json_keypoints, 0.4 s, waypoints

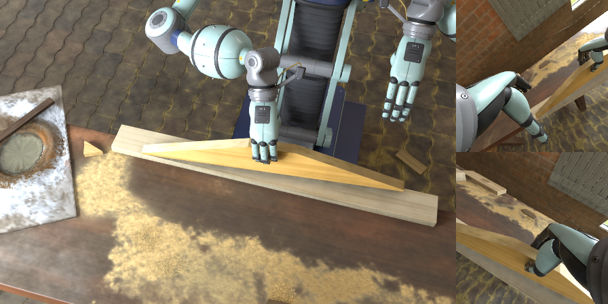R 583 -17 115, -2 18 -98, 99 10 0, 20, tips 14 28 124, 20 63 125, 4 64 125, -13 64 122. L 475 209 267, 0 0 -100, -100 0 0, 96, tips 15 12 123, 21 -106 124, 4 -106 125, -13 -107 122. Camera 1289 66 1163, -54 -15 -83, -26 96 0
{"right": {"points": [584.9, -38.3, 232.7, 563.1, -18.6, 114.6, 602.8, -14.6, 114.7], "thumb": [13.9, 28.4, 124.2], "index": [19.9, 63.0, 125.4], "middle": [3.9, 63.5, 125.3], "ring": [-13.0, 63.8, 121.7]}, "left": {"points": [475.7, 208.8, 387.3, 417.4, 209.2, 267.4, 533.4, 209.2, 267.2], "thumb": [15.0, 12.0, 123.1], "index": [21.1, -105.6, 124.2], "middle": [4.0, -106.2, 125.3], "ring": [-12.6, -106.9, 121.5]}}

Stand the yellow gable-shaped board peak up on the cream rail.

{"right": {"points": [583.3, -37.8, 232.0, 570.0, -17.8, 113.8, 594.6, -15.7, 113.9], "thumb": [16.5, 62.4, 110.1], "index": [19.5, 43.1, 117.4], "middle": [4.8, 52.7, 120.4], "ring": [-12.6, 59.5, 120.4]}, "left": {"points": [475.1, 208.9, 387.5, 417.0, 209.2, 267.6, 533.0, 209.2, 267.5]}}
